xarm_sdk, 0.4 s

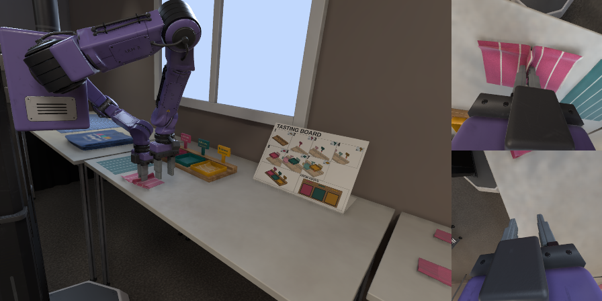R 361 -120 107, 1 0 -100, 96 29 1, 43. L 330 83 14, 0 0 -100, -38 93 0, 8. Base. Camera 87 -959 473, 51 81 -29, 85 -51 8
right.set_servo_cartesian([361.3, -119.7, 106.8, 179.5, 0.1, 106.9])
right.set_gripper_position(388)
left.set_servo_cartesian([330.1, 83.1, 14.0, -179.9, 0.2, -157.8])
left.set_gripper_position(75)
base.move(0.0, 0.0, 0.0)

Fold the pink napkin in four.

left.set_servo_cartesian([331.6, 82.8, 17.0, -180.0, 0.3, -157.7])
left.set_gripper_position(73)
